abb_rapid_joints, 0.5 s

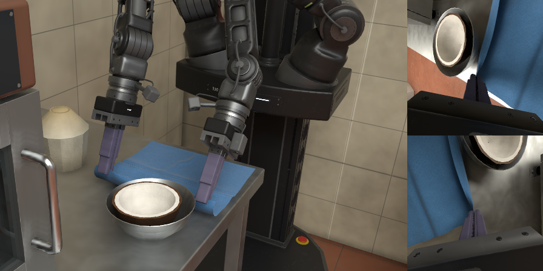R joints -14 40 -7 107 -58 20 -32, 603 -127 41, 40 0 -91, 91 1 40, 2. L joints -64 69 -61 118 -50 -21 -3, 597 98 40, 62 1 -79, -79 0 -62, 2. Torso joints 561. Camera 1314 420 532, -83 -38 -42, -44 90 6
T_ROB_R: MoveAbsJ [-13.6,40.4,-7.4,106.9,-58.2,20.0,-32.4], vmax, fine, tool0;
T_ROB_R: g_MoveTo 2.2;
T_ROB_L: MoveAbsJ [-64.2,68.6,-60.7,118.4,-50.2,-20.8,-2.8], vmax, fine, tool0;
T_ROB_L: g_MoveTo 2.2;
Set_torso [560.9];

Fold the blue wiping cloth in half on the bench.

T_ROB_R: MoveAbsJ [-9.8,31.5,0.0,112.1,-49.9,28.9,-41.3], vmax, fine, tool0;
T_ROB_R: g_MoveTo 0.0;
T_ROB_L: MoveAbsJ [-45.9,36.9,-34.5,122.3,-75.5,8.3,0.3], vmax, fine, tool0;
T_ROB_L: g_MoveTo 0.0;
